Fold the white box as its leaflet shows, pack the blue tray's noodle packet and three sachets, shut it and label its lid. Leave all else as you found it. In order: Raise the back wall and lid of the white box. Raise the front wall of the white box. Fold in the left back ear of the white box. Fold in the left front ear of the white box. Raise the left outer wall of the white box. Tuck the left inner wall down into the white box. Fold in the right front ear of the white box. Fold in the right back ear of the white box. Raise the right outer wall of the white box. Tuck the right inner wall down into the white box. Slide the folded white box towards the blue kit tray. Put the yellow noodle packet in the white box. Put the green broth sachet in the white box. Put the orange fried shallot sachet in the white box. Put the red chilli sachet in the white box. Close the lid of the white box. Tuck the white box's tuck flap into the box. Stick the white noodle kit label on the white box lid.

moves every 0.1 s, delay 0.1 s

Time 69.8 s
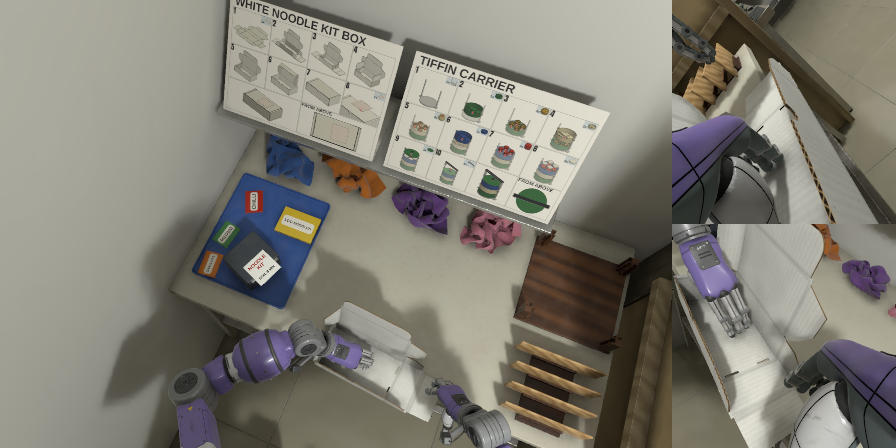C567 R558850277478593472486526596096t515487622i521603625m504607625r488608621e590826200 L504879314509597521407501536096t514510624i520396625m504397625r487396622e413832282

R517521539490509506500 L500514495499497502500t503500500
R517523538493507504500 L500514496t506499501i503500500
R511515524497504501500 Lt508498501
R504506509 Lt509497501
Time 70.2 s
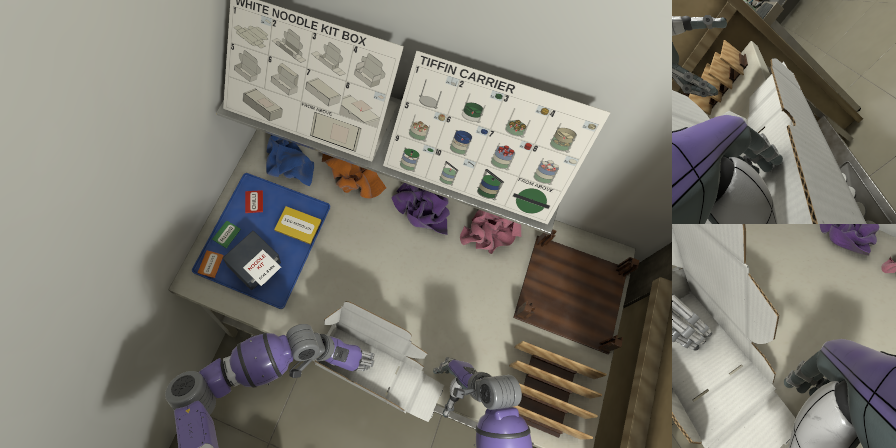C567 R564857292464585461497540592096t515487622i521603625m504607625r488608621e583824216 L504879313511597522405503532096t510512622i519397625m504396625r487396622e411833281

Lt510497501i504499500
Lt511496502i505499500
R501500501500500500500 Lt512496502
Lt513495502i505499500
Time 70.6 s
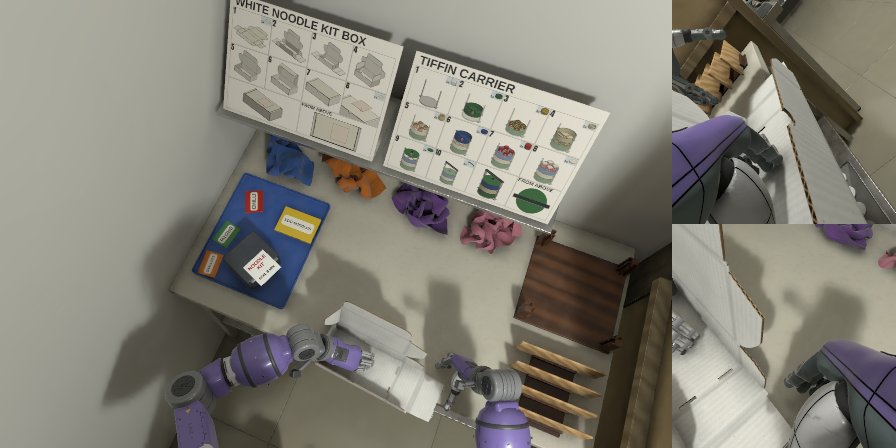C567 R565859294464585462498540591096t515487622i521603625m504607625r488608621e582823218 L504879313511597522406503533096t510512622i519397625m504396625r487396622e411833281

Li505501500
Lt513495501
Lt514495501i505503501
Li505505502
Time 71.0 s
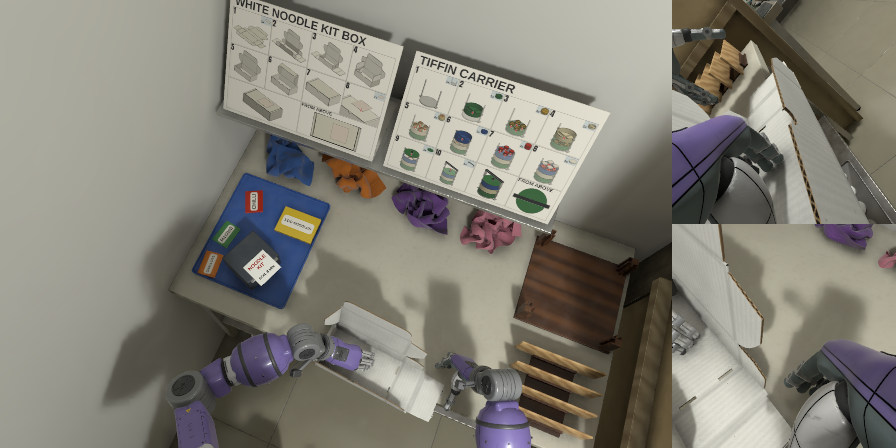C567 R565859294463585461498541591096t515487622i521603625m504607625r488608621e582823218 L504879313510597522406503533096t512512623i520397624m504396625r487396622e412833281

Lt513495501i504507502
R500503498504504502500 Lt513495501i504508502
R498508492512512508500t500494497i501512495m500506497r500506497 Lt513496501i504509502
R496512487517518512500t500490495i500514493m500511493r500508495e508529446 Li504510503
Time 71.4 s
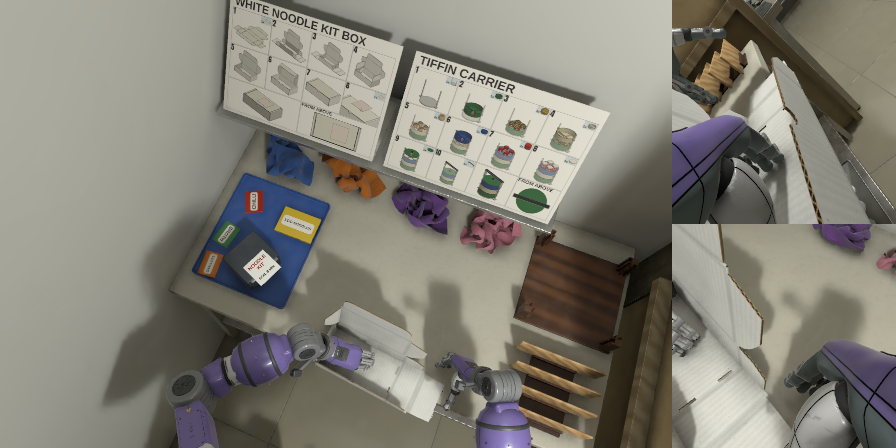C567 R565859294462585465500538592096t515487622i521604625m504607625r488608621e583824216 L504879313510597522405502533096t514511623i521397625m504396625r487396622e412832281

R495514485520520514500t501485491i500518489m500516489r500511492 Lt513495501i504512503
R494514486520520514500t498484488i500517487m500514489r500518486 Li504512503
R494514486519520514500t498487489i500514488m500511491 Lt510495501i504512503
R488518490519520516500t500493493i500509492m500508494 Li503512503
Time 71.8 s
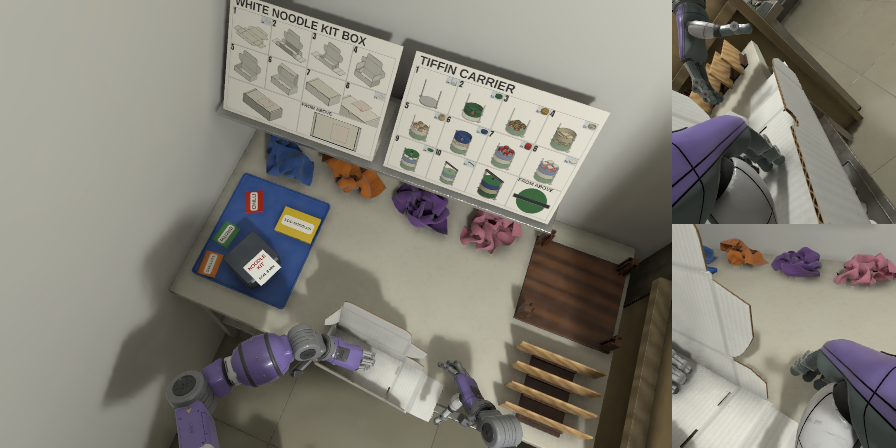C567 R562864289441581502522514597096t516471614i521621616m504623615r488620613e584837191 L505879313510597522405503533096t516512623i521399625m504396625r487396622e412833281

R478525499516517519500t501497496i500504496m500505496 Lt509495501
R476526504512513517500r500501499 Lt508495501
R487516504506507509500
R493505504 Lt507495501i504511502
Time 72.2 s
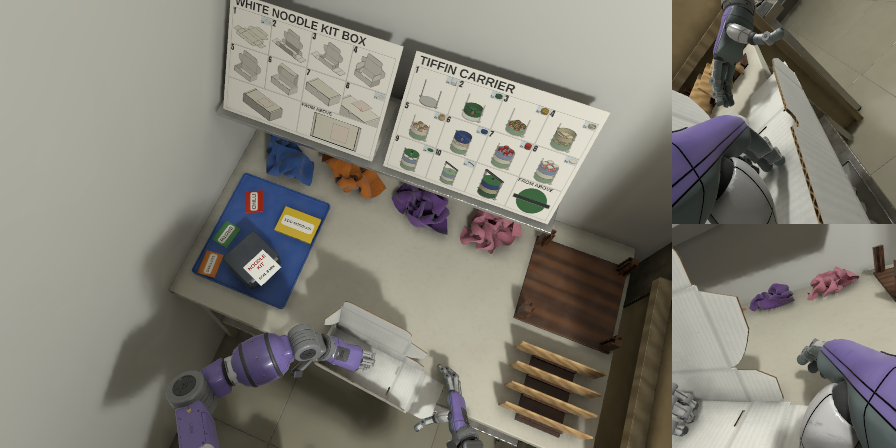C567 R554872288428560535544500590096t515464606i521630607m504630608r488631605e573850175 L505879313510597522405503532096t516512623i521399626m504396625r487396622e412833281

R487501508500500501500 Lt506495501
R479500511 Li504510502
R478500513 Lt505495501
R482500511
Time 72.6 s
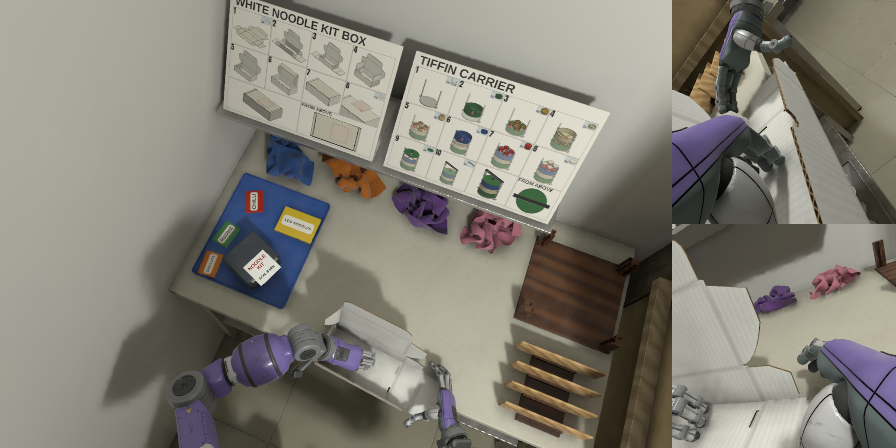C567 R548874291427557537545500589096t515463606i521630607m504631608r488631604e569852177 L505879313510597522405503532096t516512623i521399626m504396625r487396622e412833281

Lt505495500
R498501502 Lt504495500i504511502
Lt504495501i504512503
Lt503495501
